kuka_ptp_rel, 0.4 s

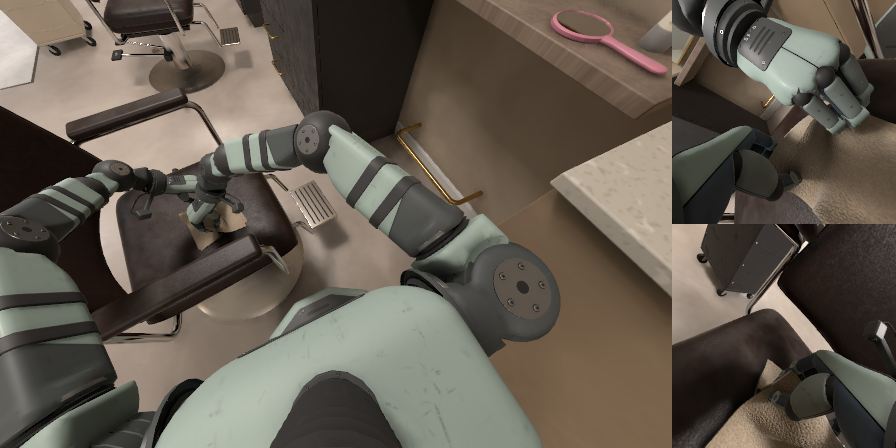R joints 98 -14 46 56 9 -35 -83, 501 171 54, 0 0 -100, -9 100 0, 4, tips 14 35 103, 17 51 105, 3 51 106, -10 48 103. L joints 101 18 12 52 -35 -49 -72, 599 183 53, 1 -2 -100, -10 99 -2, 9, tips 13 -29 104, 19 -52 106, 3 -51 105, -11 -49 103. Torso joints 378. Camera 111 -25 631, 39 -19 -90, -43 -90 0

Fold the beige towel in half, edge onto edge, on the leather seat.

R: PTP_REL {A1 2.88, A2 0.66, A3 1.01, A4 1.92, A5 0.40, A6 -0.67, A7 1.29}
R: GRIP(0.0)
L: PTP_REL {A1 3.64, A2 0.15, A3 -0.89, A4 2.63, A5 -0.25, A6 -0.47, A7 1.05}
L: GRIP(0.5)
L: SET_thumb({thumb_x 0.2, thumb_y -1.2, thumb_z -1.1})
L: SET_ring({ring_x 0.3, ring_y 1.1, ring_z 0.3})
